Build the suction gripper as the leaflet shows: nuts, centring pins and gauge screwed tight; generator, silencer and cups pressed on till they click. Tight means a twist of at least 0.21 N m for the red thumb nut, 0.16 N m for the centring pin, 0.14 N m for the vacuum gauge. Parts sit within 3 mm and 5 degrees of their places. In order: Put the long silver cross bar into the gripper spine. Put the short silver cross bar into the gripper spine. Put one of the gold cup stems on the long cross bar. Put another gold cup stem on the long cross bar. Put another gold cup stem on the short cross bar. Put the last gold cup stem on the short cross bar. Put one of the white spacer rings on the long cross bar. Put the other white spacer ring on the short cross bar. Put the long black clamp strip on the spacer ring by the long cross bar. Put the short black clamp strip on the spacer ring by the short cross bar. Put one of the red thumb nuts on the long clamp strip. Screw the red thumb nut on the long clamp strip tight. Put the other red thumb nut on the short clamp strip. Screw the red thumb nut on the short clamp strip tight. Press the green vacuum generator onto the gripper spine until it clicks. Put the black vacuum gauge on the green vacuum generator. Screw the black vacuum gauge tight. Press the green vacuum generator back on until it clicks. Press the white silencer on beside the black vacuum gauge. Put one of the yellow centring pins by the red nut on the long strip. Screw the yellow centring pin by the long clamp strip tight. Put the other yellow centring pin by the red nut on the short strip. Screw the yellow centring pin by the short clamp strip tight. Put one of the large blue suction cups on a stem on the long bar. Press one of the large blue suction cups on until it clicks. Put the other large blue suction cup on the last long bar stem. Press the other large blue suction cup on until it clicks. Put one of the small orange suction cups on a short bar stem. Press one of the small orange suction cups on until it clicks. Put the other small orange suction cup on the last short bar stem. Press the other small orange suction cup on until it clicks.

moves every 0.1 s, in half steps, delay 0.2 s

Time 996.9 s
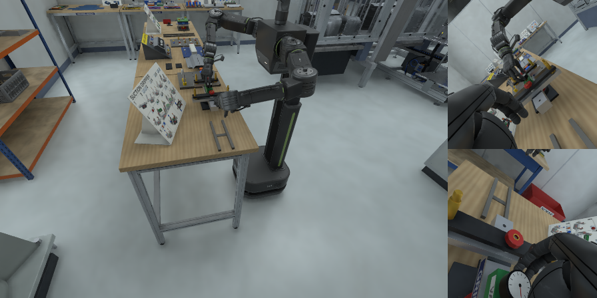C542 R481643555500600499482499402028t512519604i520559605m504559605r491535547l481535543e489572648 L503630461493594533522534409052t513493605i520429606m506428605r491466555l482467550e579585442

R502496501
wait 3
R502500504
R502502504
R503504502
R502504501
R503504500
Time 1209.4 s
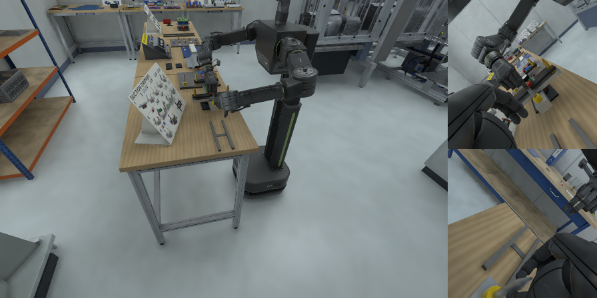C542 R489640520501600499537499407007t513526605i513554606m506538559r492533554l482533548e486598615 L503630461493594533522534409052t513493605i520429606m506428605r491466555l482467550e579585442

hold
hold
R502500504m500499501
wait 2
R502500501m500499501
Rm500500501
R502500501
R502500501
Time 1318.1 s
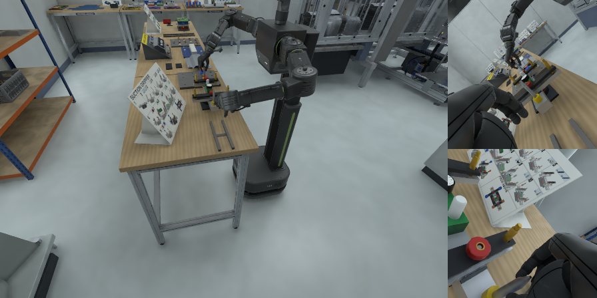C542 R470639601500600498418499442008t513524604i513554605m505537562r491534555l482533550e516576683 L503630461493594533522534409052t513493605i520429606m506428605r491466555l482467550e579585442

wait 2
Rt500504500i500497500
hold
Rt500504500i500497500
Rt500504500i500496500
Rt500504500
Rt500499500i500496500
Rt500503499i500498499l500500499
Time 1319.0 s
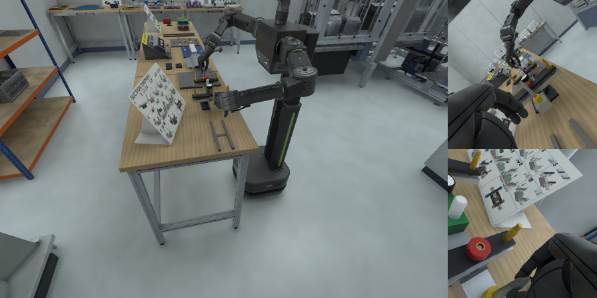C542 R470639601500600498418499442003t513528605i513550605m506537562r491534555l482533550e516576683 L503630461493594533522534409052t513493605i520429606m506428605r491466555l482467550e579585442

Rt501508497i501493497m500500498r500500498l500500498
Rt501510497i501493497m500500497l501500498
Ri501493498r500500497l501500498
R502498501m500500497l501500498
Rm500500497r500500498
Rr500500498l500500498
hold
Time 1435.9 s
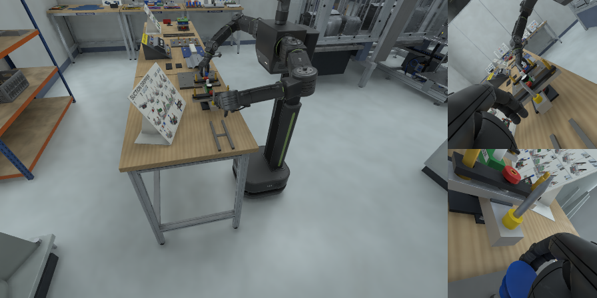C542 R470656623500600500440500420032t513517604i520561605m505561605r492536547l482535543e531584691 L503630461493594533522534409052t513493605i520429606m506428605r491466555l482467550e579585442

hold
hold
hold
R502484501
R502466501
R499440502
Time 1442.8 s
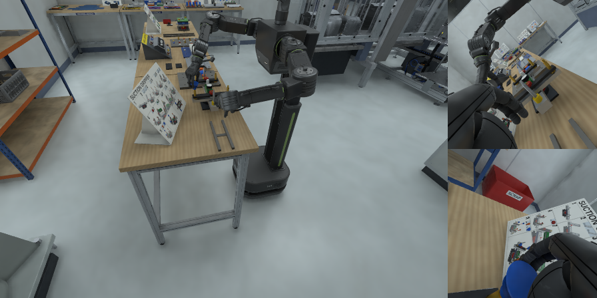C542 R461633530496600495455494411031t513517604i520561605m505561605r492536547l482535543e484572625 L503630461493594533522534409052t513493605i520429606m506428605r491466555l482467550e579585442

hold
hold
hold
hold
hold
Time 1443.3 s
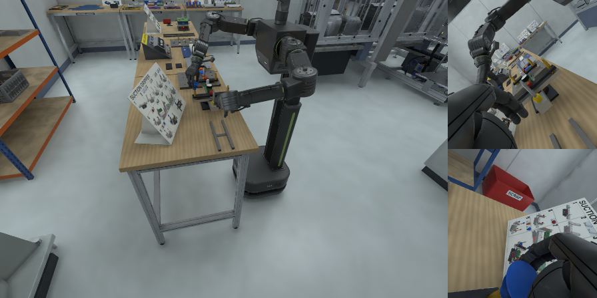C542 R461633530496600495455494411031t513517604i520561605m505561605r492536547l482535543e484573625 L503630461493594533522534409052t513493605i520429606m506428605r491466555l482467550e579585442

Rt501516496i499491498m500493498
R502500504m500492498
R502502504t501517496
R502504504
R503506502
hold
R500504503
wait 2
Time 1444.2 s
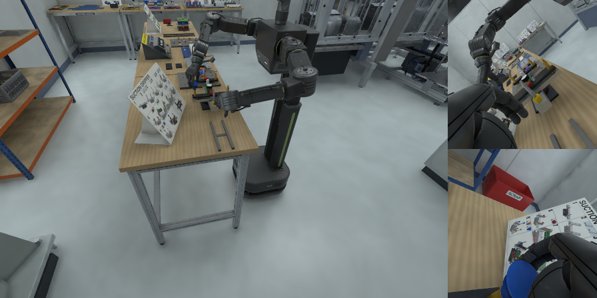C542 R461634530496600495455494411030t512518604i520561605m505561605r492536547l482535543e484573625 L503630461492594533522534409052t513493605i520429606m506428605r491466555l482467550e579585442

hold
R503502502
hold
hold
R500504503
hold
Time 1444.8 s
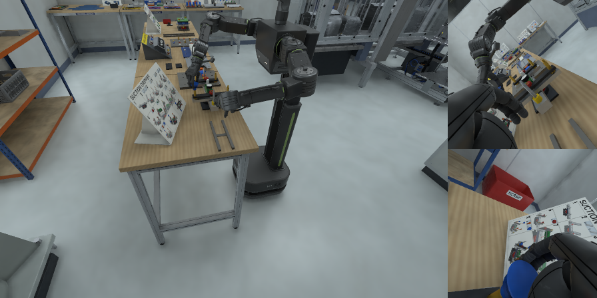C542 R461634530496600495455494411030t512518604i520561605m505561605r492536547l482535543e484573625 L503630461493594533522534409052t513493605i520429606m506428605r491466555l482467550e579585442

hold
Rt503518496i498490498
Rt503521494i498488497m500489496
R503506502t503522494
hold
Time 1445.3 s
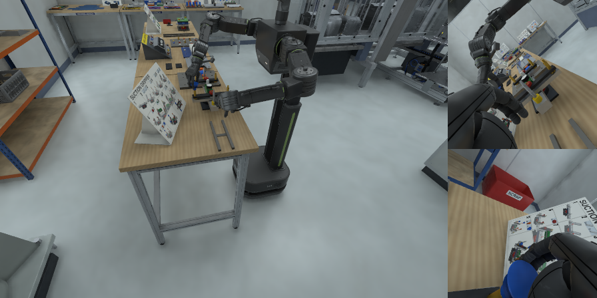C542 R461634530496600495455494411030t512518604i520561605m505561605r492536547l482535543e484573625 L503630461492594533522534409052t513493605i520429606m506428605r491466555l482467550e579585442

R503506502m500490497
hold
R500506503
R500508503
hold
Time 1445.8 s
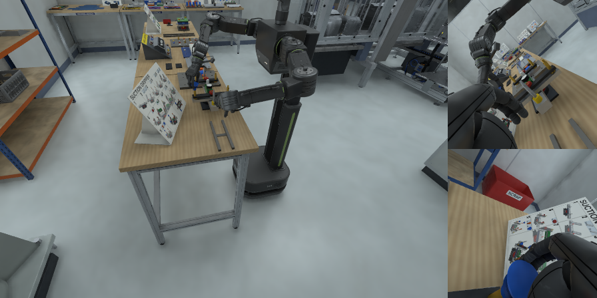C542 R461634530496600495455494411030t513518604i519560605m505561605r492536547l482535543e484573625 L503630461492594533522534409052t513493605i520429606m506428605r491466555l482467550e579585442

hold
hold
hold
hold
R503508502
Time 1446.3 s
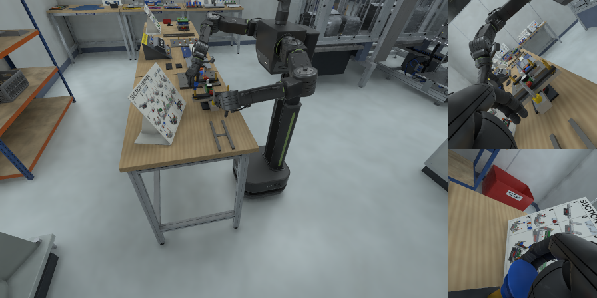C542 R461634530496600495455494411029t513518604i519560605m505560605r492536547l482535543e484574625 L503630461492594533522534409052t513493605i520429606m506428605r491466555l482467550e579585442

hold
hold
hold
hold
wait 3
R502502504t501512497i499493499m500494499
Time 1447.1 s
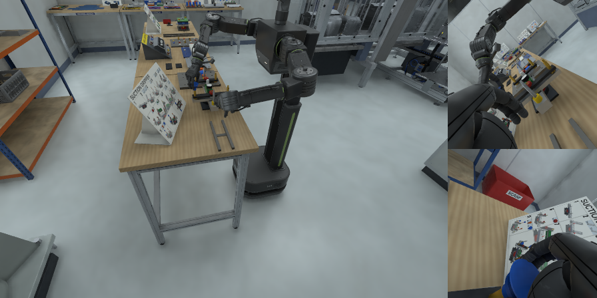C542 R461635530496600495455494411028t513519604i519560605m506560605r492536547l482535543e484574625 L503630461493594533522534409052t513493605i520429606m506428605r491466555l482467550e579585442

R502500504t500502500i500499500m500499500
Rt500499500i500501500m500501500
Rt500498500i500501500m500501500
Rt500498500i500502500m500502500
Rt500497500i500502500m500502500
Rt500493500i500508500m500508500r500499502l500499502
Rt500487500i500513500m500512500r500498503
Ri500511500m500511500r500498505l500498505
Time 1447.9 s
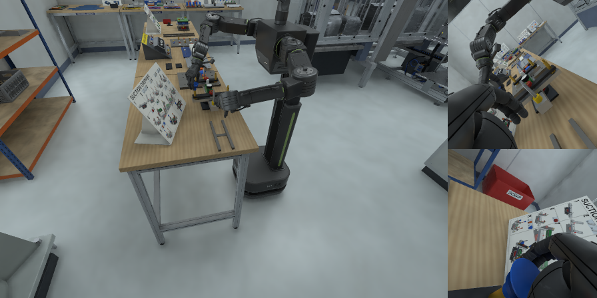C542 R461635530496600495455494411037t513515604i520564605m506564605r492536547l482535543e484574625 L503630461493594533522534409052t513493605i520429606m506428605r491466555l482467550e579585442

Rr500499503l500500503
R500498503t500497500l501500502
R500494503r500500502l501500501
R502488504501500498500l500500501
R503482502l500500501
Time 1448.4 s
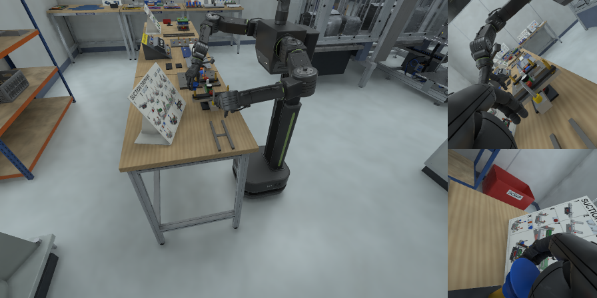C542 R461635530496600495455494411059t513503604i520575605m506575605r492534552l482533547e484574625 L503630461493594533522534409052t513493605i520429606m506428605r491466555l482467550e579585442

R503476502504500498500r500500502l500500501
R503472502504500498500l500500501
R503470502505500496500r500500502l500500501
R502474504l500500501
R500478503502500497500l501499501
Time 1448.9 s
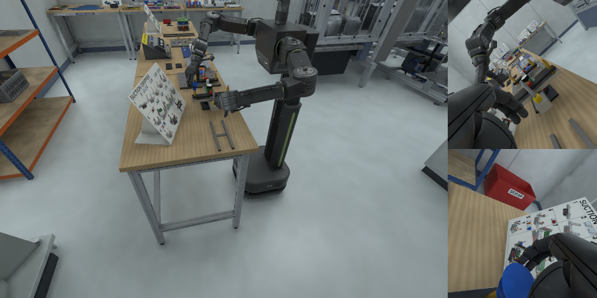C542 R461631530498600498455497411059t513503604i520575605m506575605r492534555l482533549e485571625 L503630461493594533522534409052t513493605i520429606m506428605r491466555l482467550e579585442

R500482503502500497500
R500486503
hold
hold
hold
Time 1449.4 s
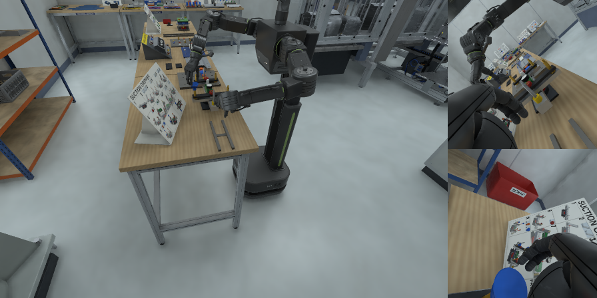C542 R461627530500600500455500411059t513503604i520575605m506575605r492534555l483532550e485570624 L503630461493594533522534409052t513493605i520429606m506428605r491466555l482467550e579585442

Rt500505500i500496500m500497500
Rt500507500i500493500m500495500
hold
Rt500506500i500494500m500495500
Rt500505500i500495500m500495500
Ri500495500m500495500
Rt500504500i500496500m500495500
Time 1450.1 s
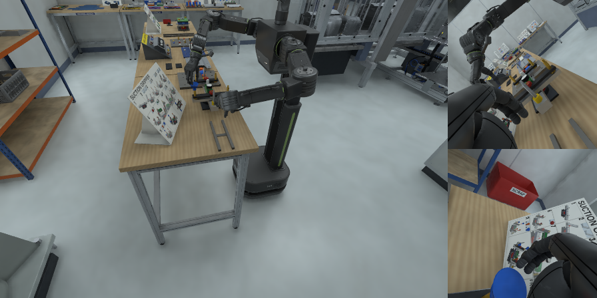C542 R461627530500600500455500411045t513511604i520567605m506569605r492534555l483532550e485570624 L503630461493594533522534409052t513493605i520429606m506428605r491466555l482467550e579585442

Rt500504500i500496500m500495500
Ri500496500m500495500
Rt500503500i500496500m500495500
Rt500503500i500496500m500495500
Rt500503500i500496500m500495500
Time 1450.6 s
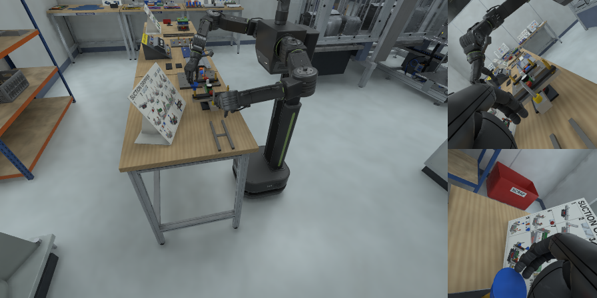C542 R461627530500600500455500411032t513516604i520561605m505562605r492534555l483532550e485570624 L503630461493594533522534409052t513493605i520429606m506428605r491466555l482467550e579585442

Rt500503500i500496500m500495500
Rt500504500i500496500m500495500
Ri500496500m500495500
Rt499504500i500496500m500495500
Rt499504500i500496500m500495500
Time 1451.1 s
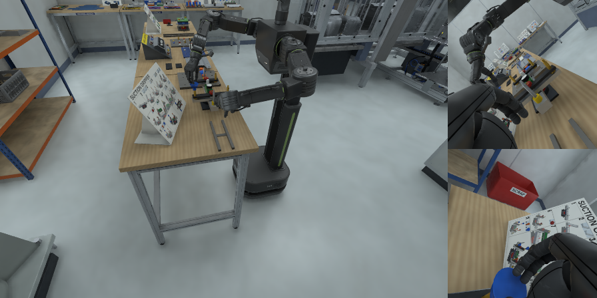C542 R461627530500600500455500411021t513521604i520555605m505554605r492534555l483532550e485570624 L503630461493594533522534409052t513493605i520429606m506428605r491466555l482467550e579585442

Rt500504500i500496500m500495500
Rt500504500i500496500
Rt500504500i500496500
Rt500504500
Rt500504500
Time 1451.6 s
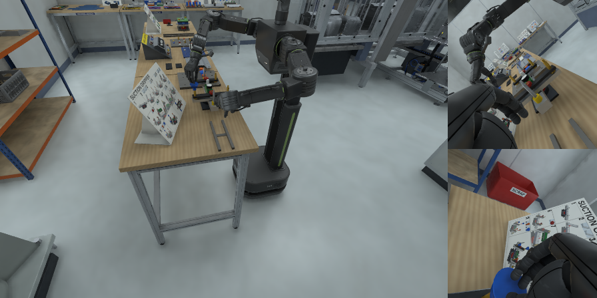C542 R461627530500600500455500411009t513526604i520549605m505547605r492534555l483532550e485570624 L503630461493594533522534409052t513493605i520429606m506428605r491466555l482467550e579585442

Rt500504500
Rt500503499i500498500m500498499
Rt500501500i501500500m500499500
Rt500503499i500499499m500498499
Rt501509497i499496498m499496498r500500498l500501499
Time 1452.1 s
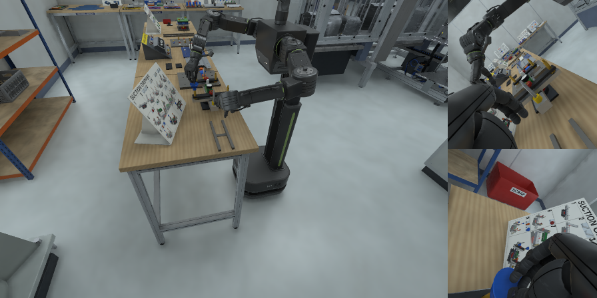C542 R461627530500600500455500411002t513532604i520546605m505546605r492534555l483532550e485570624 L503630461493594533522534409052t513493605i520429606m506428605r491466555l482467550e579585442

Rt500499500i499500500m499500500r500499500l500501500
Rt500504499i500498500m500498499r500500499
Rt501509497i499495499m500496498r500500498l500500498
Rt502513495i499493498m500494497l500500498
Rr500500498
Rt499495502i501503501m500504502r500500502l500500501
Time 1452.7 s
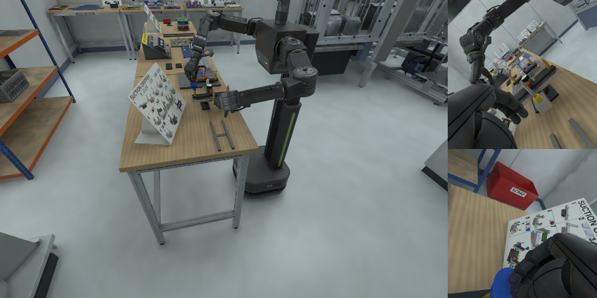C542 R461627530500600500455500411000t513538602i519544605m505542603r492534553l482533548e485570624 L503630461493594533522534409052t513493605i520429606m506428605r491466555l482467550e579585442

Rr500500502
hold
Rt500497501i500501500r500500501l500500501
hold
R502502504
Rl500500501
R502504504
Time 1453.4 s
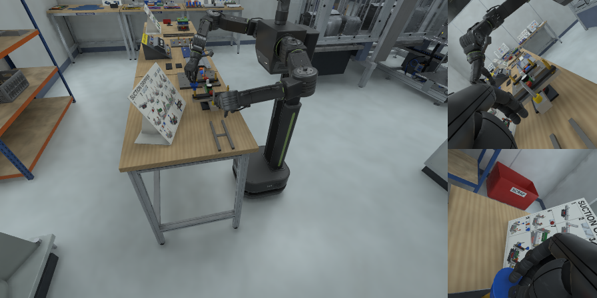C542 R461627530500600500455500411001t513532604i520546605m505546605r492534555l482533549e485570624 L503630461493594533522534409052t513493605i520429606m506428605r491466555l482467550e579585442

R502504501
R503506502
hold
R502504504
hold
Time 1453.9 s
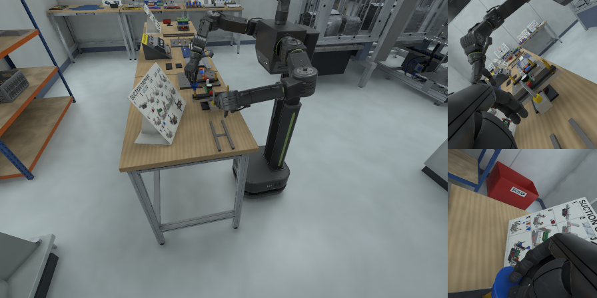C542 R461628530500600500455500411002t513532604i520546605m505546605r492534555l482533550e485570624 L503630461492594533522534409052t513493605i520429606m506428605r491466555l482467550e579585442

hold
R500504503
R500508503
R500510503
R500512503
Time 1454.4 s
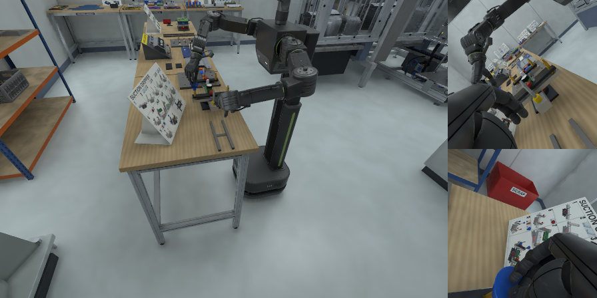C542 R461628530500600500455500411002t513532605i520546605m505546605r492534555l482533550e485570624 L503630461492594533522534409052t513493605i520429606m506428605r491466555l482467550e579585442

Rt500501500m501501500
R500512503
Ri500501501
R500512503m500501501
Ri500502501
